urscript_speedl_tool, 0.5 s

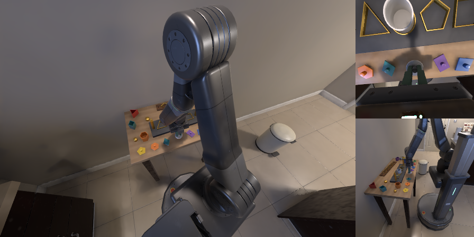R 7 653 379, 1 100 0, 94 0 34, 12. Base. Head 54 52. Camera 1519, 0 79 61, 100 0 0

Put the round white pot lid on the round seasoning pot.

speedl(in_tool([0.195, -0.025, -0.112, 0.00, 0.00, -0.05]), a=5)
rq_move(255)
set_base([0.000, 0.000, 0.000])
set_head([0.00, 0.00])
